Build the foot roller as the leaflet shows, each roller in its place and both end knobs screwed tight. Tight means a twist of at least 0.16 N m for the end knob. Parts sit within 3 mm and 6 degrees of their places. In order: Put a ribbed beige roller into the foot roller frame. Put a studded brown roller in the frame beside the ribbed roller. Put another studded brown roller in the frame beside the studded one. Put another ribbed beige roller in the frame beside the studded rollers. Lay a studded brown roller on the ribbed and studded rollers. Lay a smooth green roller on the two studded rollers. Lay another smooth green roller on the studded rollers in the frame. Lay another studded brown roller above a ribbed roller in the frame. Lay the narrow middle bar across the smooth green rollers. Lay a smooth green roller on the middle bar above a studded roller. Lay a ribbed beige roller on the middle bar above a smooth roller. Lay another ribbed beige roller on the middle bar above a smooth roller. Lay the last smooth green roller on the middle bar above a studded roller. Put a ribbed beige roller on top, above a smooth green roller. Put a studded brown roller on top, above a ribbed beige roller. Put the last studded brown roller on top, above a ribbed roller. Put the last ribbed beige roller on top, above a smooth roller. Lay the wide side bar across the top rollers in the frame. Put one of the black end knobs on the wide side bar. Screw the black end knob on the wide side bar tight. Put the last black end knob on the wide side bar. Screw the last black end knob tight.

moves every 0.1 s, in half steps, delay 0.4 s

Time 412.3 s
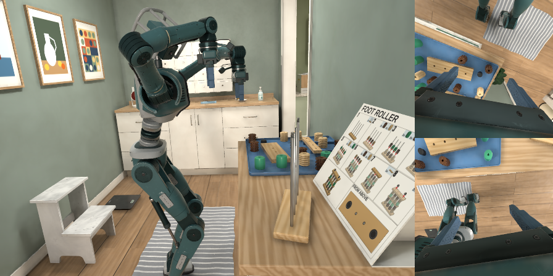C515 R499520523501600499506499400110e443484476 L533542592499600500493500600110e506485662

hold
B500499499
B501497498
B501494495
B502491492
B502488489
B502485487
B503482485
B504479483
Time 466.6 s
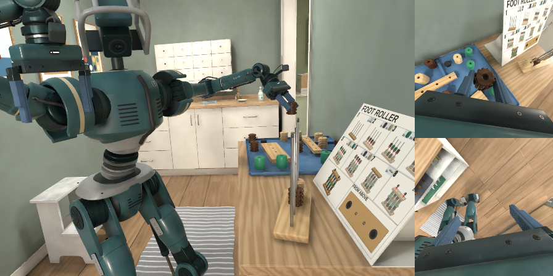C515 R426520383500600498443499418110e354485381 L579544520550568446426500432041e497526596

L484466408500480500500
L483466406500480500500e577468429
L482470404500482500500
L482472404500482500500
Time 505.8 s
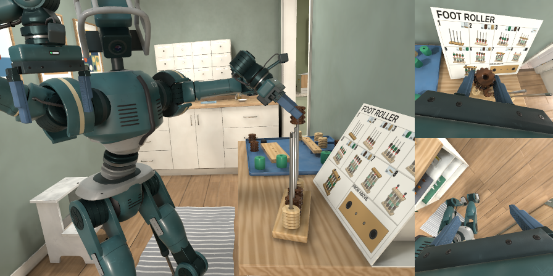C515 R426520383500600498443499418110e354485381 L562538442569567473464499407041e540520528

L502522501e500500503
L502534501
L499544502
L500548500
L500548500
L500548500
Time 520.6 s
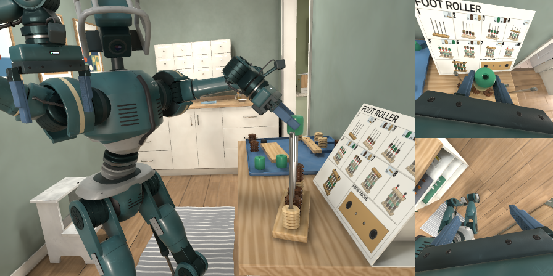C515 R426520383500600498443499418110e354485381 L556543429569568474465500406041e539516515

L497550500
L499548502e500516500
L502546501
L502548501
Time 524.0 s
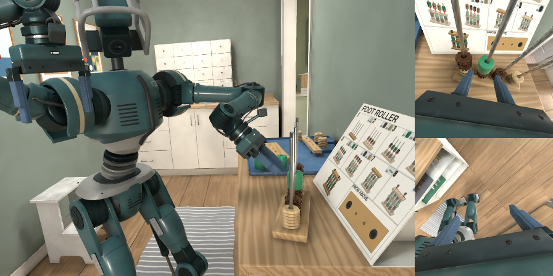C515 R426520383500600498443499418110e354485381 L545574434569568474465500406047e539531515

L514488598500518500500
L519494601500522500500e474482651
L519498601500526500500
L519502598500530500500
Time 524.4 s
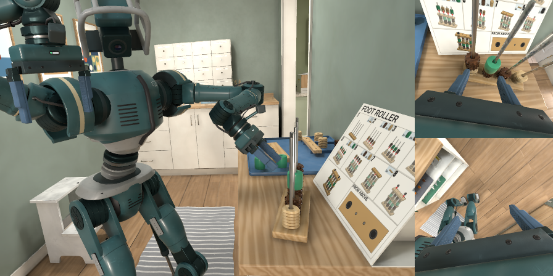C515 R426520383500600499443499418110e354485381 L545571444568568472462500407062e540529530

L519502598500532500500
L521502599502534501500
L522502595502534501500
L527502591500534500500
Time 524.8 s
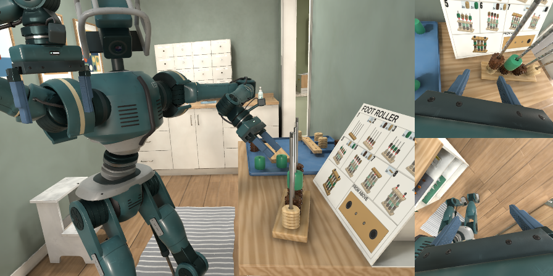C515 R426520383500600499443499418110e354485382 L549570465562568461447499415062e531527563

L527504586500534500500
L527506583500532500500
L525512582500530497500
L526518580500530497500
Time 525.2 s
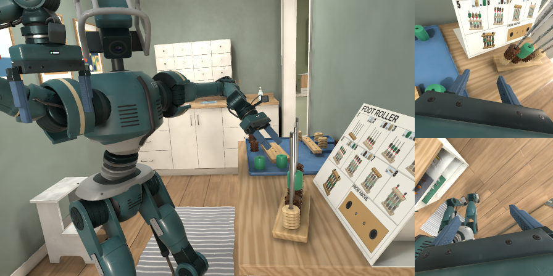C515 R426520383500600499443499418110e354485382 L554570485550568447428499431062e508525589

L524528570500528500500
L523538554500524500500
L517544533500518500500
L512544513500510500500
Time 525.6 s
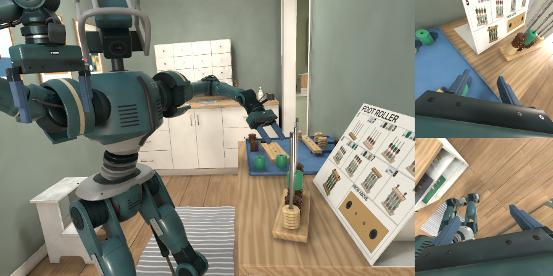C515 R426520383500600499443499418110e354485382 L559572502538568437414500448062e494524597

L507532501
L503516497
hold
hold
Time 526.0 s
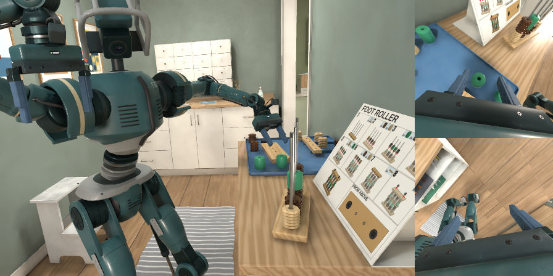C515 R426520383500600498443499418110e354485382 L564580512528568432408499462062e494524597

L500508497500500500503
L502518494
L505528491500500500495
L505534491
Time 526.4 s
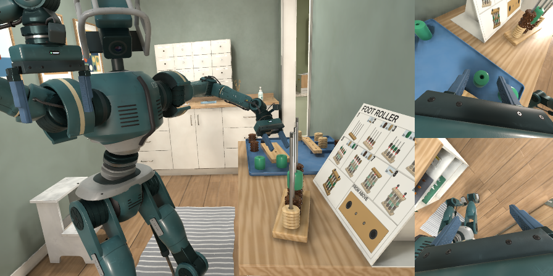C515 R426520383500600498443499418110e354485382 L564583512527568432407499462062e495524597

L505538491
L505536491500500500505
L505530494
L503524497
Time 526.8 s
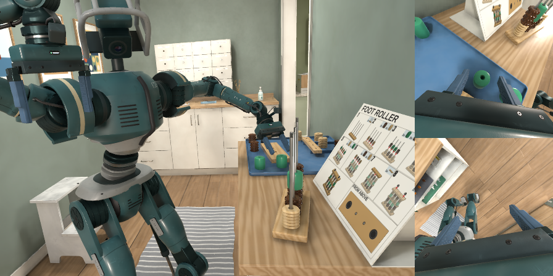C515 R426520383500600498443499418110e354485382 L565588511527568432407500462065e498525595

L501516498
L501510498
hold
hold
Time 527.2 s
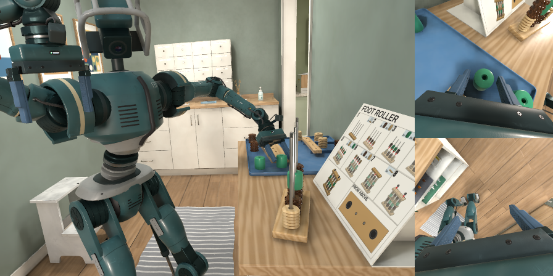C515 R426520383500600498443499418110e354485382 L566595509527568432407499462060e502525593

L500500500500500500460
L500500500500500500460
L501500498500500500460
L498500499500500500460
L500500500500500500460
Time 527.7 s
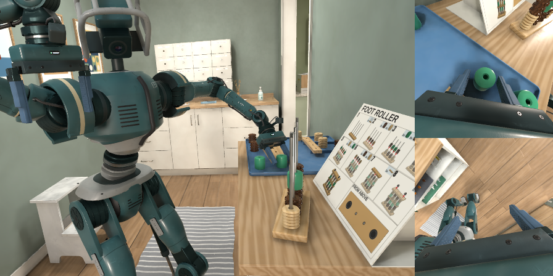C515 R426520383500600498443499418110e354485382 L566596509527568432407500462060e502526593

L500500500500500500490
L500500500500500500490
L500500500500500500490
L500500500
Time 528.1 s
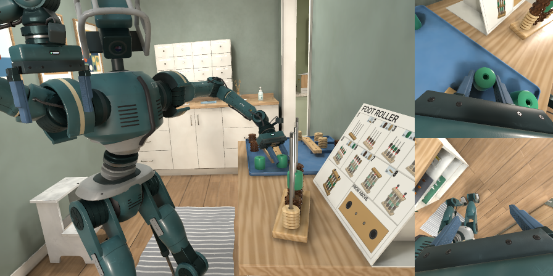C515 R426520383500600498443499418110e354485382 L566596509527568432407500462041e502526593

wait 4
L500486500
L500468497
L500448494
L499432489500498500500
L497416482500494500500
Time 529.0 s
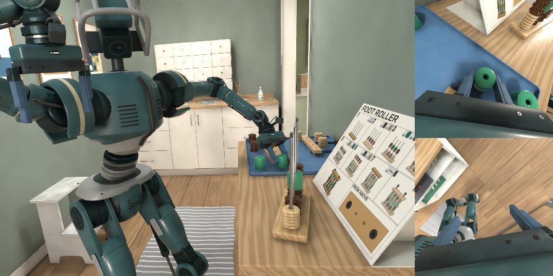C515 R426520383500600498443499418110e354485382 L566595509527568432407500462041e502526593

Re498500499 L495408475500490500500e486500507
L493406468500486500500e495504503
L493406462500484500500
L491408453500480500500
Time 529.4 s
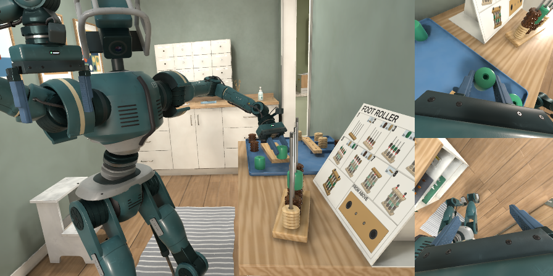C515 R426520383500600498443499418110e354485382 L566584507528568432408500461041e500525594

L491410445500478500500
L494412442499476502500
L497412439497472500500
L501420438498468499500
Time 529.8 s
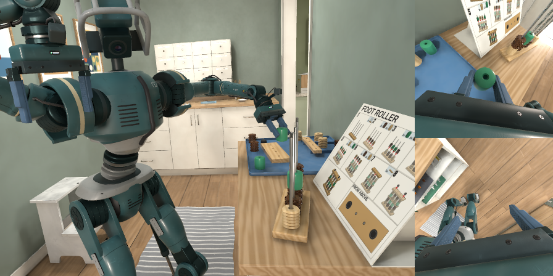C515 R426520383500600498443499418110e354485381 L564562499537568437413500450041e500524594

L500422432500466500500e582476428
L506432429500464500500e585466412
L508440426500462500500
L505450420500462500500
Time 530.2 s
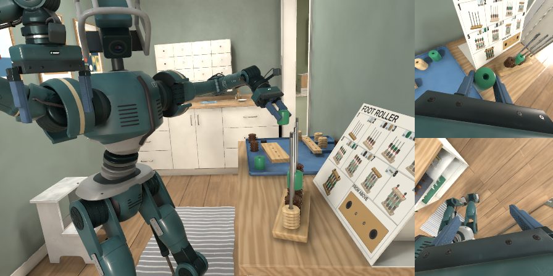C515 R426520383500600498443499418110e354485381 L563544487549568445425500434041e512523586

L499454415500464500500
L491464408500468500500
L486474402498474499500e535458370
L482488401498482499500e522464379
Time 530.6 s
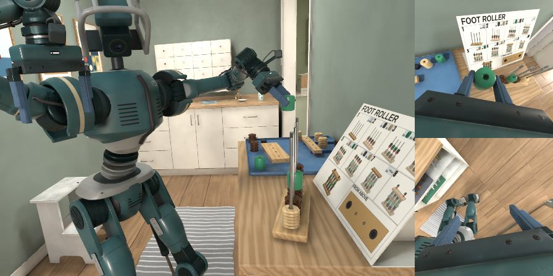C515 R426520383500600498443499418110e354484381 L564531471561568459445500417041e529516565

L478494402500488500500e511472386
L474502401500492500500
L472508400
L472516400
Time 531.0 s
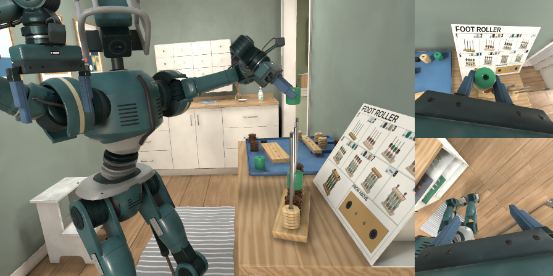C515 R426520383500600498443499418110e354485381 L562526454568568471461500408041e536509544

L473522406
L478526421
L484528439
L490526463
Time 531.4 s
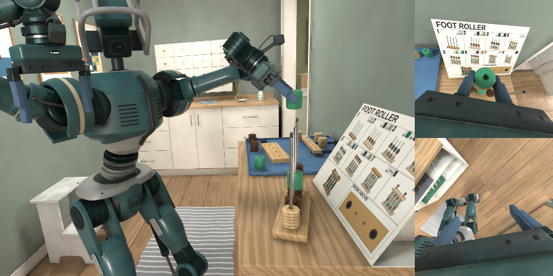C515 R426520383500600498443499418110e354485381 L556527430569568475466500406041e537505515

L494520476
L495514488
L495508493
hold
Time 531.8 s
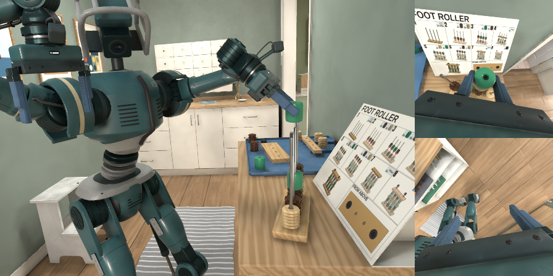C515 R426520383500600498443499418110e354485381 L552533417569568475465500406041e534507502

hold
hold
L500502500
L500504500
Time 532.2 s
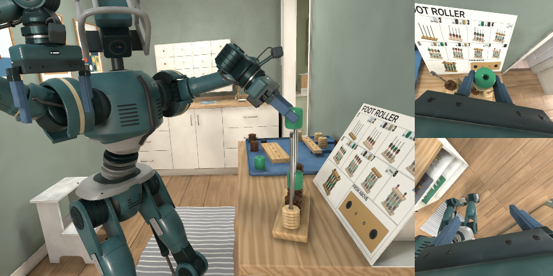C515 R426520383500600498443499418110e354485381 L551535415569568474465500406041e534508500

L500508500
L500508500
L500508500
L500508500
L500508500
L500510500
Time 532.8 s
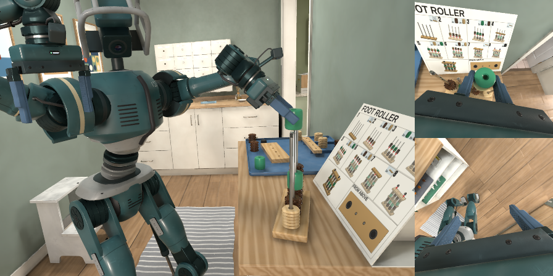C515 R426520383500600498443499418110e354485381 L551536415569568474465500406041e534508500

L499510502
L499510502
L499512502
L502512501
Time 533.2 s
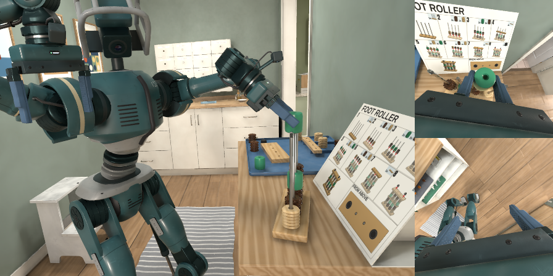C515 R426520383500600498443499418110e354485381 L551538415569568474465500406041e534509501

L502512501
L500510500
L500510500
hold
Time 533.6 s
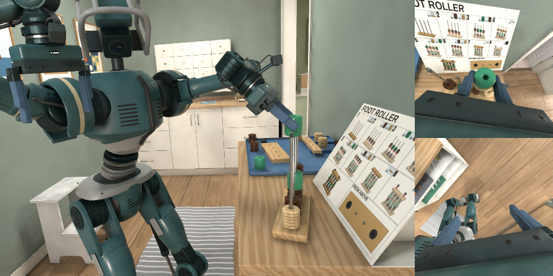C515 R426520383500600498443499418110e354485381 L551540415569568474465500406041e534510501

hold
hold
L499510502
L499522502
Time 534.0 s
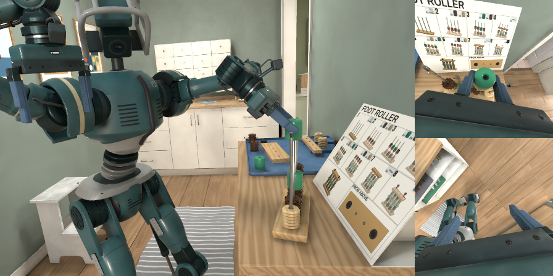C515 R426520383500600498443499418110e354485381 L551542415569568474465500406041e535511501

L499534502
L497542503
L497546503e503516503
L499550504
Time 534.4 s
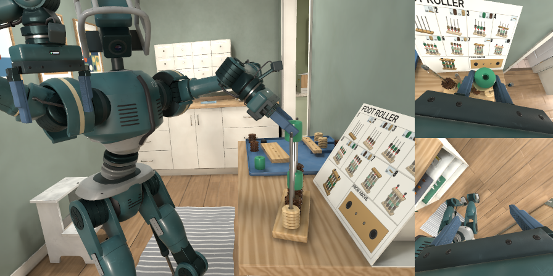C515 R426520383500600498443499418110e354485381 L551544415569568474465500406041e535513501

L499552504
L497554503
L499552502
L500552500
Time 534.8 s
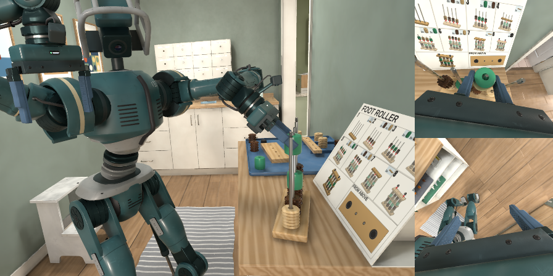C515 R426520383500600498443499418110e354485381 L551553416569567474465500406041e535516501

L499552502
L499552502
L499552502
L499550502
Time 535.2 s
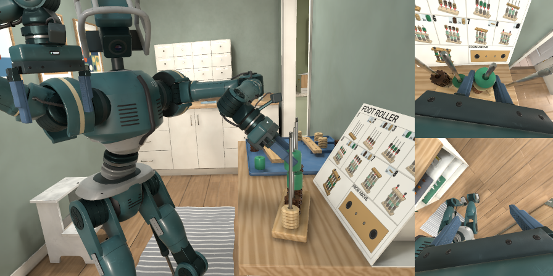C515 R426520383500600498443499418110e354485381 L551565416569568474465500406041e536522501

L500540500
L500532500
L500522500
L500514500
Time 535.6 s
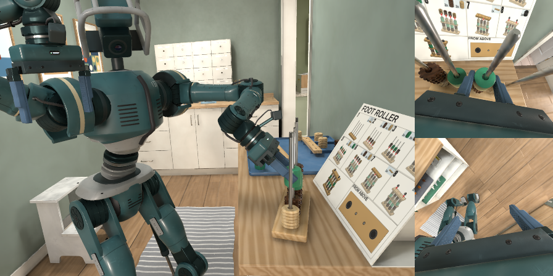C515 R426520383500600498443499418110e354485381 L551574416569568474465500406041e535526500

L500506500
hold
hold
hold
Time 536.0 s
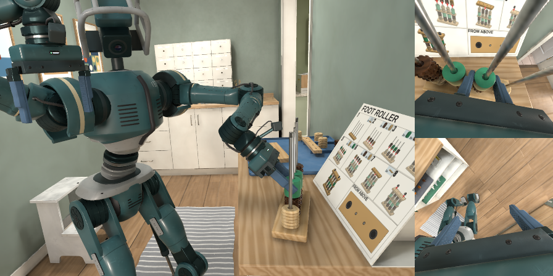C515 R426520383500600498443499418110e354485381 L551580416569568474465500406041e535531500

L500500500500500500515
L500500500500500500506
hold
hold
L496498502
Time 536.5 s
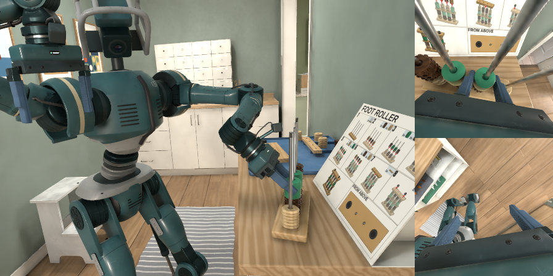C515 R426520383500600498443499418110e354485381 L551581416569568474465500406044e535531500

L490496502
L479492506e500488497
L467484511
L457478516
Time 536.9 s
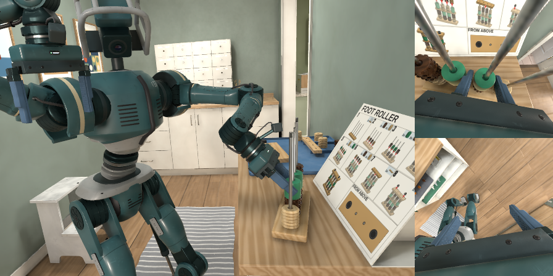C515 R426520383500600498443499418110e354485381 L551581416569568474465500406047e535531500

L453478518
L463482513
L482492506
hold
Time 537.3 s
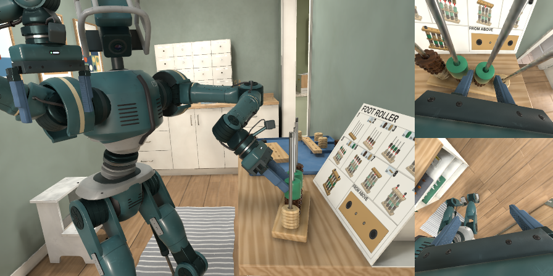C515 R426520383500600498443499418110e354485381 L544578418569568474465500406047e535528500

hold
L499494520500500500515
L501486543
L510480569500504500500
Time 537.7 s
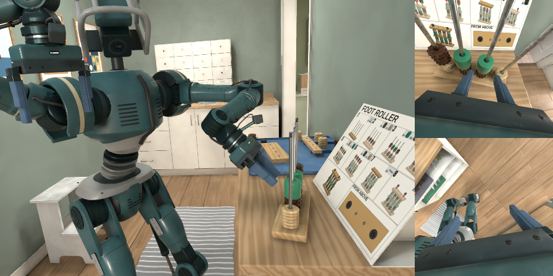C515 R426520383500600498443499418110e354485381 L539575420569568474465500406047e535528500

L519482582500508500500
L526486593500512500500
L529490593500516500500e509484626
L532494593500518500500e497484636
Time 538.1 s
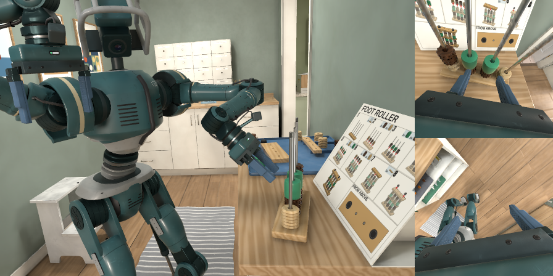C515 R426520383500600498443499418110e354485381 L540573425569568474465500406062e536527503

L536498591500520500500
L541502590502520501500
L544500590500520500500
L544500587500520500500
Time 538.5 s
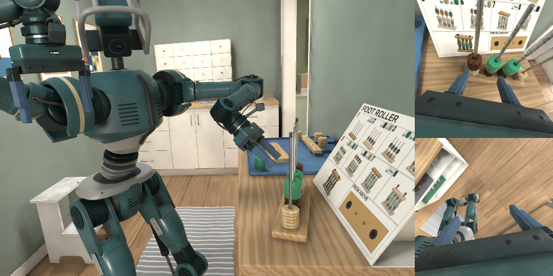C515 R426520383500600499443499418110e354485381 L545570445566567467456500410062e540524526

L544502590500520500500
L544502590500518500500
L542502593500516500500
L537504592500514500500
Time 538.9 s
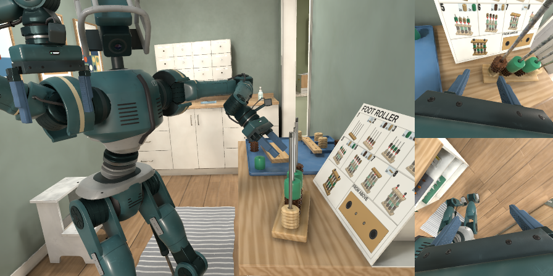C515 R426520383500600499443499418110e354484381 L555571466560568457441500419062e531524563

L532506593500512500500
L523508596500510500500e420510560
L515506597500508500500e416514552
L505502602501508498500
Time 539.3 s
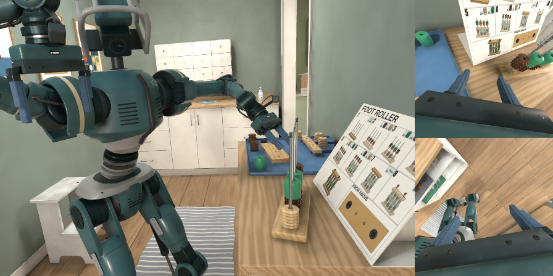C515 R426520383500600499443499418110e354484381 L564571485554568450432499427062e514524584

L497500602501506498500
L487500605
L481498602502502501500e406508530
L474496601e408514522
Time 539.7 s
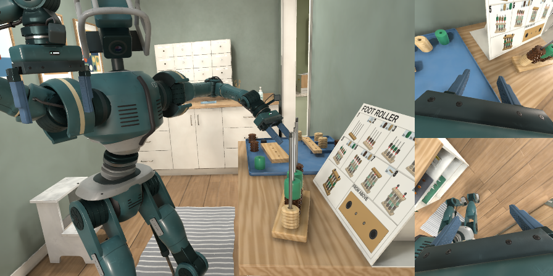C515 R426520383500600499443499418110e354485381 L567572505550567446427499431062e497526596

L470498600e408514516
L464502595500500500500e407512510
L462502588500498500500e412514504
L460504590500496500500e415518498
